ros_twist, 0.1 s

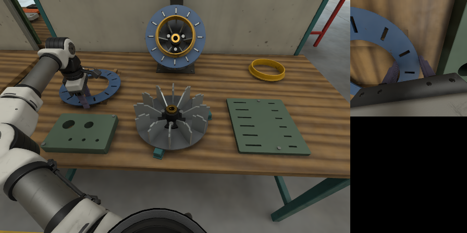R 855 192 22, 1 0 -100, -100 7 -1, 51. Base. Camera 247 -21 501, 66 -18 -73, -26 -97 0

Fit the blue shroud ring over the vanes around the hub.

twist: {linear: {x: -0.008, y: 0.003, z: 0.019}, angular: {x: 0.00, y: 0.00, z: 0.00}}
gripper: {position: 0.041}
cmd_vel: {linear: {x: 0.000, y: 0.000}, angular: {z: 0.00}}
